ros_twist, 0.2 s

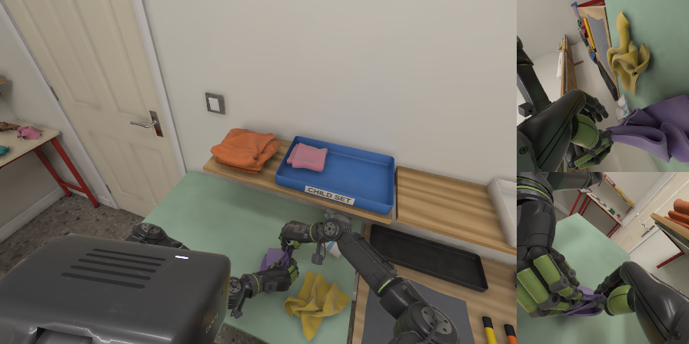R 511 -49 138, 2 18 -98, 9 98 18, 0, tips 16 37 125, 23 50 125, 5 49 126, -12 47 121, -28 49 110. L 449 -63 125, 93 0 -37, 1 100 1, 22, tips 15 -28 125, 21 -65 126, 4 -65 125, -13 -66 122, -28 -68 109. Base. Camera 28 -136 923, 69 28 -67, 37 -93 0

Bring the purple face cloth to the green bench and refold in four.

right_twist: {linear: {x: 0.000, y: 0.000, z: 0.000}, angular: {x: 0.00, y: 0.00, z: 0.00}}
right_gripper: {position: 0.000}
right_thumb: {thumb_x: 0.000, thumb_y: 0.000, thumb_z: 0.000}
right_index: {index_x: 0.000, index_y: 0.000, index_z: 0.000}
right_middle: {middle_x: 0.000, middle_y: 0.000, middle_z: 0.000}
right_ring: {ring_x: 0.000, ring_y: 0.000, ring_z: 0.000}
right_little: {little_x: 0.000, little_y: 0.000, little_z: 0.000}
left_twist: {linear: {x: 0.008, y: -0.006, z: 0.000}, angular: {x: 0.00, y: 0.00, z: 0.00}}
left_gripper: {position: 0.022}
left_thumb: {thumb_x: 0.000, thumb_y: 0.000, thumb_z: 0.000}
left_index: {index_x: 0.000, index_y: 0.000, index_z: 0.000}
left_middle: {middle_x: 0.000, middle_y: 0.000, middle_z: 0.000}
left_ring: {ring_x: 0.000, ring_y: 0.000, ring_z: 0.000}
left_little: {little_x: 0.000, little_y: 0.000, little_z: 0.000}
cmd_vel: {linear: {x: 0.000, y: 0.000}, angular: {z: 0.00}}
